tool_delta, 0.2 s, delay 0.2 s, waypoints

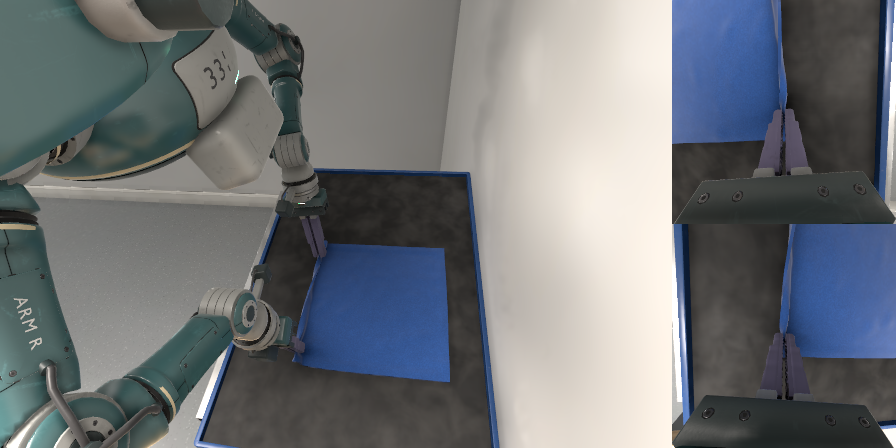R -136 637 305, 19 95 23, 97 -15 -16, 3. L -101 636 518, 11 96 -28, -97 16 16, 3. Camera 1620, -7 73 68, 99 10 0

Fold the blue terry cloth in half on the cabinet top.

R510541462500500500497 L510460461500500500497
